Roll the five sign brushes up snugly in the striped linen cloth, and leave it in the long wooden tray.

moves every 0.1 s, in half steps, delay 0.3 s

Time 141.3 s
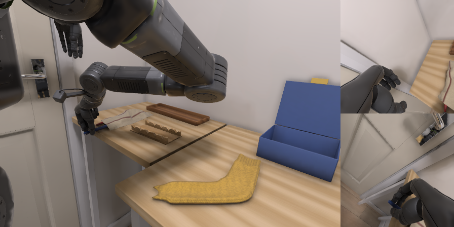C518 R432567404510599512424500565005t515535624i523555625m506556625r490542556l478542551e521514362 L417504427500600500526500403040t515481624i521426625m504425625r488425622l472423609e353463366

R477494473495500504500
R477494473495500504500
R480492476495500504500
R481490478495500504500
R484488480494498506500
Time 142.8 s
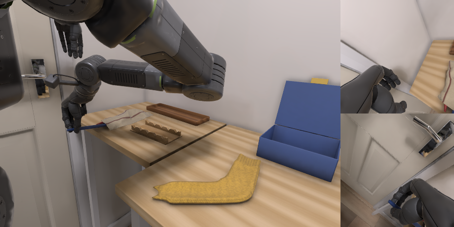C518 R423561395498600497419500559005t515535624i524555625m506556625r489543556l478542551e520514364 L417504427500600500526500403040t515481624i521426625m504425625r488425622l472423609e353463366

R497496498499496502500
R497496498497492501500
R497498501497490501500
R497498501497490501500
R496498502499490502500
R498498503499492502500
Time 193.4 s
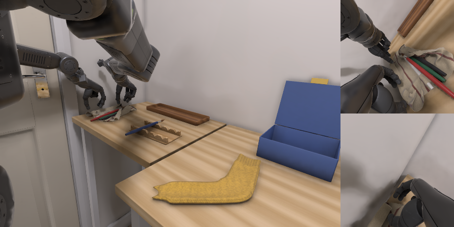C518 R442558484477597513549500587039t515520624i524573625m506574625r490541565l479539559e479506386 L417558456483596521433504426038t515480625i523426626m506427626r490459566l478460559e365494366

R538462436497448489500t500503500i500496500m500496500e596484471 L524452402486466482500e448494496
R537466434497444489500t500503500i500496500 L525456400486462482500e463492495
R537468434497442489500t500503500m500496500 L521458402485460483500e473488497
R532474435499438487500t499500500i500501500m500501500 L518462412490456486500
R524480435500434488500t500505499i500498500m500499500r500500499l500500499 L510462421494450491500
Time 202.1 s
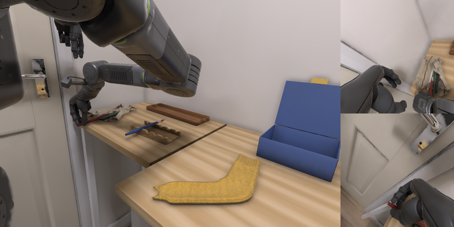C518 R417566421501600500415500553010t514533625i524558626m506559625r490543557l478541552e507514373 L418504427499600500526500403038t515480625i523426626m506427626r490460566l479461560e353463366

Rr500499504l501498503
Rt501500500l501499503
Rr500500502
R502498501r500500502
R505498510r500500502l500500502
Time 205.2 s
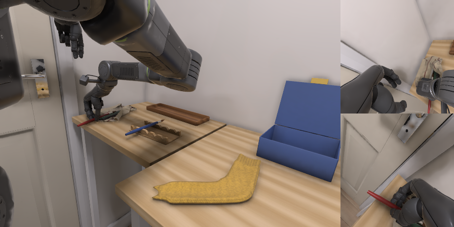C518 R425566434500600500415500553008t515534625i524555626m506557625r490540563l479540557e507511375 L418504427499600500526500403038t515480625i523426626m506427626r490460566l479461560e353463366

Rr500501498l501501498
R498496496
R498490496
R500476496r500501499l500501499
R503460495
R511450490
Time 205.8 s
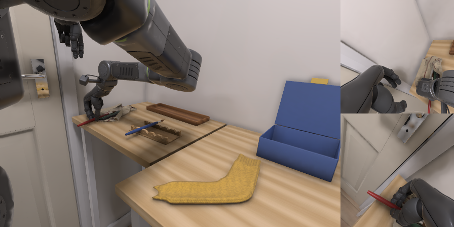C518 R425565434501600500415500553008t515534625i524555626m506557625r490541559l479540553e507511375 L418504427499600500526500403038t515480625i523426626m506427626r490460566l479461560e353463366

R522448483
R544458478500504500500
R564470474500508500500
R581482468500510500500
R590488467499512502500
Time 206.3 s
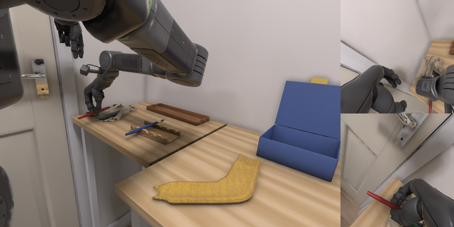C518 R428556432501600500415500553008t515534625i524555626m506557625r490541558l479541552e510507374 L417504427499600500526500403038t515480625i523426626m506427626r490460566l479461560e353463366

R595494465499512502500
R594498467498510499500
R594500467499508497500
R592506466500506500500
R589512468500504500500
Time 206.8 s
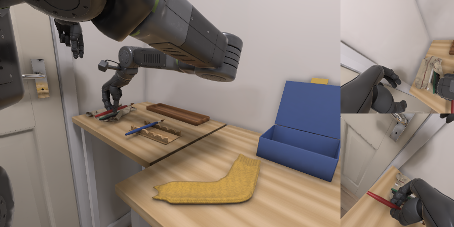C518 R449553425500600500421499561008t515534625i524555626m506557625r490541558l479541552e527502363 L418504427499600500526500403038t515480625i523426626m506427626r490460566l479461560e353463366

R582514471
R562512477
R544510483
R521504489
hold
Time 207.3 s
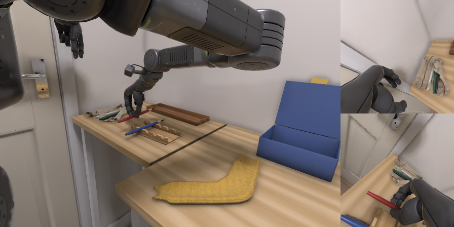C518 R470556418500600500423500564008t515534625i524555626m506557625r490541558l479541552e541494348 L418504427499600500526500403038t515480625i523426626m506427626r490460566l479461560e353463366

hold
hold
R498508499500502500500
R498520499500504500500t502509498r499501499
R497528498500506500500
R497524498500506500500t502507498i499496499r500501500
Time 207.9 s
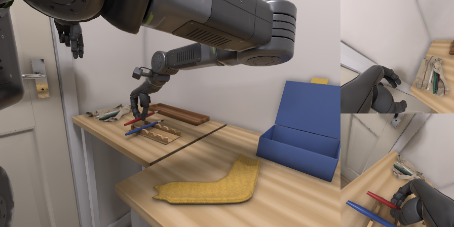C518 R474557416500600500423500564008t515534625i524555626m506557625r490541558l479541552e543491344 L417504427499600500526500403038t515480625i523426626m506427626r490460566l479461560e353463366

R498514499t500502500i500499500m500499500r501500500
Rt500499500i500501500m500501500
Rt500499500m500501500r500499500
Rt500498500i500502500m500502500
Ri500503500m500503500
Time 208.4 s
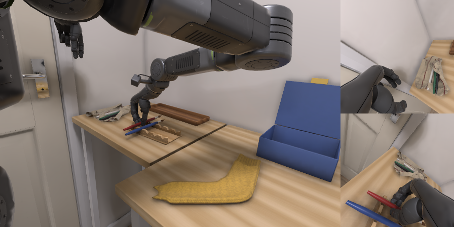C518 R474562416500600500425500567008t515533625i525556626m506557625r490542557l479541552e542493345 L418504427499600500526500403038t515480625i523426626m506427626r490460566l479461560e353463366

Rt500495500i500507500m500505500r500500502l500499501
Rt500497500m500505500r500499504l500498503
Rt500499499i499505499l501498503
Rt500501499l500499505
Rr500500502
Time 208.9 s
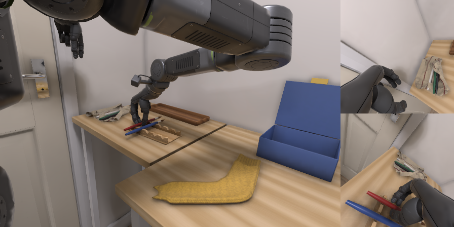C518 R474562416500600500425500567015t515530625i525559626m507561625r490541558l479541552e542493345 L418504427499600500526500403038t515480625i523426626m506427626r490460566l479461560e353463366

R497490498t500501500r500500502
R498478499500502500500t500500501l500500502
R496464507500506500500t500500501r500500502
R490456520500514500500t500498500i500502500m500503500e498488511
R479458544498528499500r500500502e483504532
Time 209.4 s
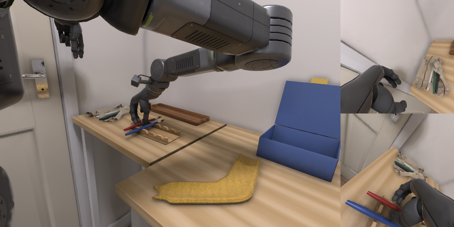C518 R474562416500600500425500567020t515529624i524564625m507564625r491540563l478539558e542493345 L418504427499600500526500403038t515480625i523426626m506427626r490460566l479461560e353463366

R470464566497544498500m500502500
R465472586497558498500t500496500i500503501m500503500
R461476599498566496500t500497500i500502500m500502500
R459480602498568499500t500495500i500505500m500504500
R456482600498568499500t500499500i500502500m500501500
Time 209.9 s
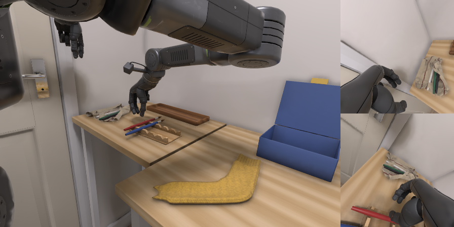C518 R471554424500600498438502579024t515528625i524566625m507567625r491540565l478539559e539494350 L418504427499600500526500403038t515480625i523426626m506427626r490460566l479461560e353463366

R455488594501570503500t500497500i500504500m500503500
R450494587503568507500i500502500e404520570
R449500581507568511500
R447504577509566513500
R446506570510562514500
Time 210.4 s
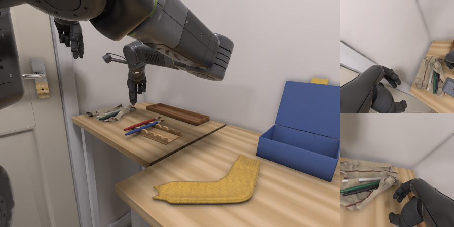C518 R461550448499600495489504599032t515524625i524571625m507570625r491540565l478539559e520503369 L418504427499600500526500403038t515480625i523426626m506427626r490460566l479461560e353463366

R450508565510558514500
R462506549508546510500
R473504532506532506500
R486500515503516502500
hold
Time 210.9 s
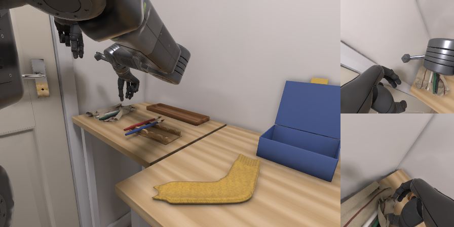C518 R449551467487599505541501591036t515522625i524572625m507572625r491540565l478539559e497507381 L418504427499600500526500403038t515480625i523426626m506427626r490460566l479461560e353463366

hold
hold
hold
R494514501499500497500
R492528505
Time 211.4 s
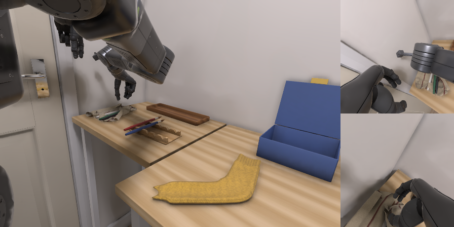C518 R445552472485599509554500584036t515522625i524572625m507572625r491540565l478539559e488507384 L418504427499600500526500403038t515480625i523426626m506427626r490460566l479461560e353463366

R490538505498500496500
R492540505498500496500
R491540504498500496500
R493536503499500494500
R494522501
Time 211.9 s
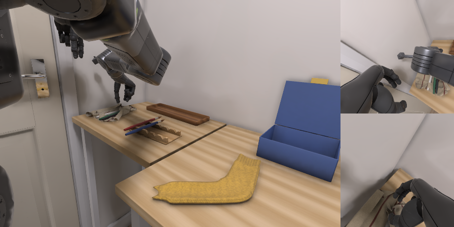C518 R444556473487599508554500584036t515522625i524572625m507572625r491540565l478539559e485508384 L418504427499600500526500403038t515480625i523426626m506427626r490460566l479461560e353463366

hold
hold
Rt500504500i500498500m500497500
Rt500506500i500495500m500495500
Rt500506500m500495500
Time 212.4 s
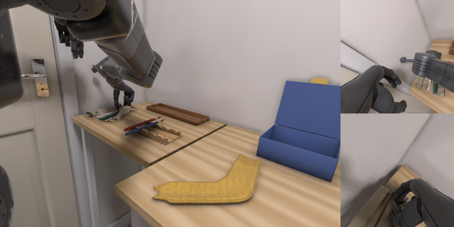C518 R443564474490599507554500584036t515522625i524572625m507572625r491540565l478539559e480510384 L417504427499600500526500403038t515480625i523426626m506427626r490460566l479461560e353463366

Rt500505500i500495500m500495500
Rt500505500i500495500m500495500
Rt500505500i500495500m500495500
Rt500505500i500495500m500494500
Rt500505500i500495500m500494500
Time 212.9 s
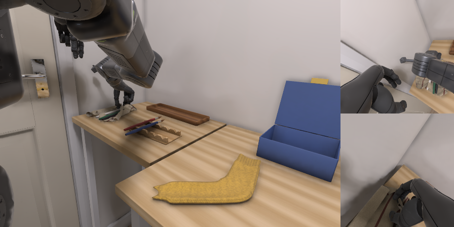C518 R443564474490599507554500584024t515528625i524567625m507566625r491540565l478539559e480510384 L418504427499600500526500403038t515480625i523426626m506427626r490460566l479461560e353463366

Rt500505500i500495500m500494500
Rt500505500i500495500m500494500
Rt500505500i500495500m500494500
Rt500505500i500495500m500494500
Rt500505500i500494500m500494500
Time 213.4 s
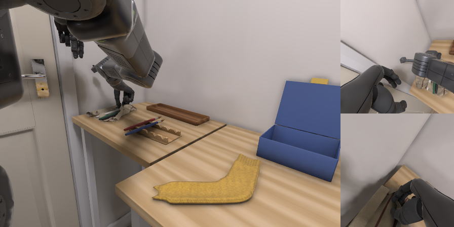C518 R443564474490599507554500584009t515535625i524559625m507558626r491540565l478539559e480510384 L418504427499600500526500403038t515480625i523426626m506427626r490460566l479461560e353463366

Rt500506500i500494500m500494500
Rt500507499i500494499
Ri500498499m499496498
Rt500511496i499496498m499492496l501500499
Rt501517494i498495498m498490495r500500497l501500497
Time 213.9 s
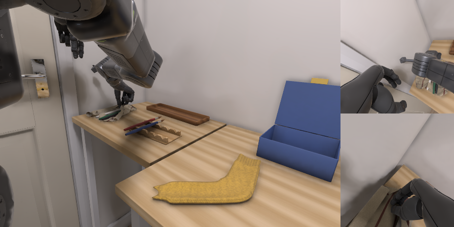C518 R443564474490599507554500584000t515539626i524552626m507551627r491540565l478539559e480510384 L418504427499600500526500403038t515480625i523426626m506427626r490460566l479461560e353463366

Rt501519493i498493498m498488494
hold
Rr499500497l501500498
Rl501501498
Rr500500497l500500498
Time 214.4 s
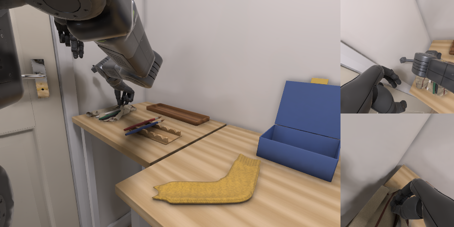C518 R443564474490599507554500584000t515541625i524549625m506551627r491540563l479539557e480510384 L418504427499600500526500403038t515480625i523426626m506427626r490460566l479461560e353463366

Rr500501497l500500498
R499494497l500500498
R502492497r500501497l500501498
R508486495l500501498
R511482493r500501498
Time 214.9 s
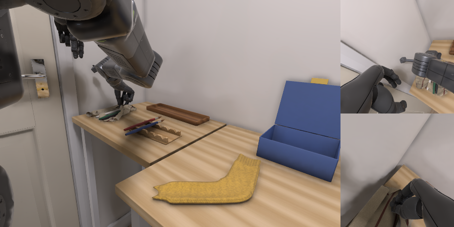C518 R443564474490599507554500584000t515542625i524548625m505550627r490541559l479540554e480510384 L418504427499600500526500403038t515480625i523426626m506427626r490460566l479461560e353463366

R514478492l500501499e521488504
R514476492r499501499
R514474492r499502499
R514476492
R511478493
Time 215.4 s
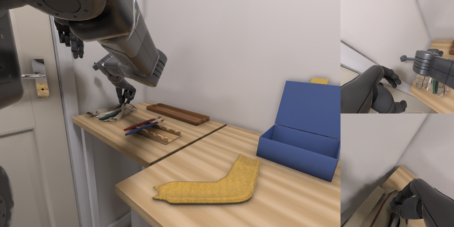C518 R446561473490599507554499584000t515542625i524548625m505550627r490542556l478541551e483509384 L418504427499600500526500403038t515480625i523426626m506427626r490460566l479461560e353463366

R510484495
R506488494
hold
hold
hold
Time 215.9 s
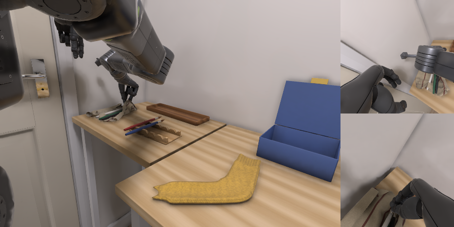C518 R449556472490599507554500584000t515542625i524548625m505550627r490543556l478541551e488507384 L418504427499600500526500403038t515480625i523426626m506427626r490460566l479461560e353463366

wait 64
R502496497498500499500
R508496495498500496500
R514496492496500495500
R521496489495500492500
R527496487495500492500
R529496488495500490500
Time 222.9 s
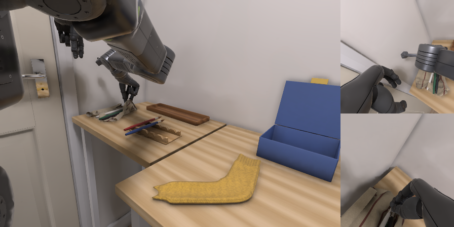C518 R450556472491599506554500584000t515542625i524548625m505550627r490543556l478541551e489507384 L418504427499600500526500403038t515480625i523426626m506427626r490460566l479461560e353463366

R530498486494500491500
R529498488494502491500
R530502486495502490500
R527506484493502489500
R527510484493502489500
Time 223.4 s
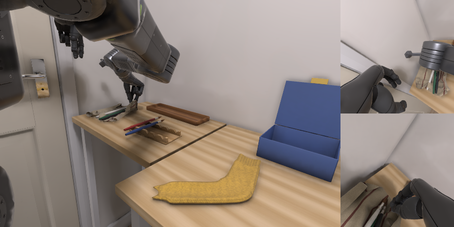C518 R458556469498600501554500584000t515542625i524548625m505550627r490543556l478541551e492506383 L418504427499600500526500403038t515480625i523426626m506427626r490460566l479461560e353463366

R528512485493504489500
R528512485493504489500
R526510485494502491500
R517508487495502492500
R511506490496502495500
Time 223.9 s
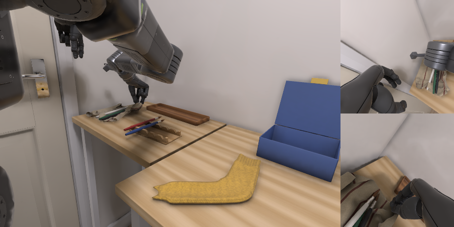C518 R465558466507600495556500583000t515542625i524548625m505550627r490543556l478541551e494506383 L418504427499600500526500403038t515480625i523426626m506427626r490460566l479461560e353463366

R503502495
hold
R499496497
hold
hold
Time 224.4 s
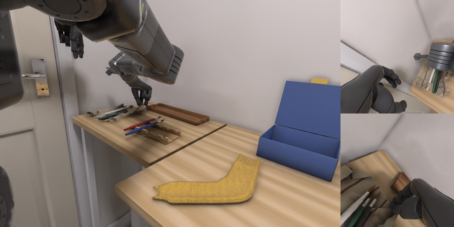C518 R469561464511599492557500582000t515542625i524548625m505550627r490543556l478541551e495507382 L418504427499600500526500403038t515480625i523426626m506427626r490460566l479461560e353463366

L504510498500506500500t500499500i500501500m500501500
L511528497500514500500t500498500i500503500m500502500
L524556496500528500500t500495499m500503499
L531574496500538500500t500497500m500503500
L538592496500546500500t500497499i500502499e493550503
L542598498501550498500t500493499i500504499m500503499r500499498l500500498
L544600502500550496500t500499500i500501500m500501500r500499500l500501500
